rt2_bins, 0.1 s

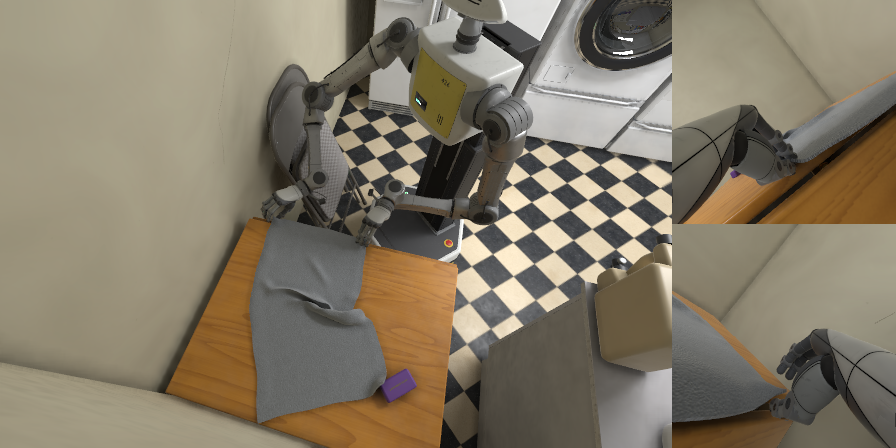R 733 -86 779, 70 5 -71, 71 4 71, 37, tips 14 24 134, 25 77 135, 7 77 135, -11 78 131. L 488 171 773, 63 33 -71, -62 -33 -71, 0, tips 17 -41 135, 27 -53 135, 9 -53 136, -11 -52 132. Camera 846 659 1889, -24 -46 -86, -87 49 -2

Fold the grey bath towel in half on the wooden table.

0 129 128 129 128 128 128 166 128 128 128 128 128 128 128 128 128 128 128 128 128 128 128 128 128 128 255 128 128 128 128 128 128 128 128 128 128 128 128
